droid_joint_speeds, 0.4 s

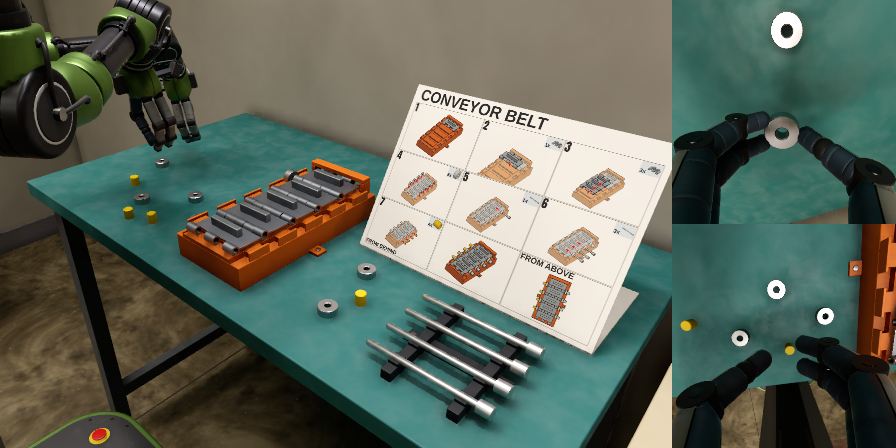R joints -34 -11 114 27 -79 123, 362 5 994, 9 -6 -99, -1 -100 6, 21, tips 0 -20 146, 12 19 147, -12 18 146. L joints -13 3 86 -36 -66 -104, 547 164 918, 13 -8 -99, 63 78 2, 23, tips 0 20 144, 12 -21 146, -12 -19 145. Torso joints 812. Base. Camera -155 -908 1379, 65 58 -50, 66 -75 0

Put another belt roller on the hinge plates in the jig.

[0.02, 0.01, -0.01, 0.01, -0.01, -0.02, 0.83, 0.000, 0.000, 0.000, 0.000, 0.000, 0.000, 0.000, 0.000, 0.000, -0.01, -0.05, 0.07, 0.11, 0.09, -0.02, 0.94, 0.000, 0.000, 0.000, 0.000, 0.000, 0.000, 0.000, 0.000, 0.000, 0.000, -0.001, 0.001, 0.000]
